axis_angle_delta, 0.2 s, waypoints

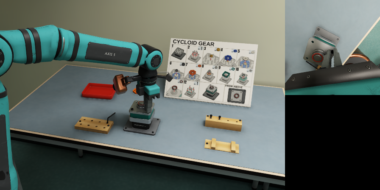R 505 -421 112, 0 1 -100, -83 -56 0, 9. Camera -499 -557 749, 86 14 -49, 15 -99 -1

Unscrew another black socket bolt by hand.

position: 0.0 0.0 -0.1; rotation: -0.86 -0.50 0.00 0.4; gripper: 2.3
